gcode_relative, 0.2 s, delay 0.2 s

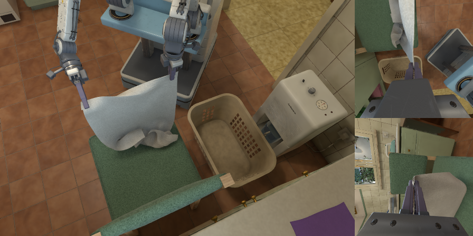R 881 -7 826, 68 67 -30, -22 -21 -95, 3. L 650 242 852, -4 -4 -100, -71 -71 6, 2. Camera 1167 431 1606, -42 -12 -90, -36 93 4

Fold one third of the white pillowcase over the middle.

T1 G91 G1 X-11.9 Y-13.0 Z37.9 A0.3 B-0.2 C0.4 S0.1
T2 G91 G1 X-13.0 Y-12.5 Z37.8 A0.4 B-0.6 C0.0 S0.0
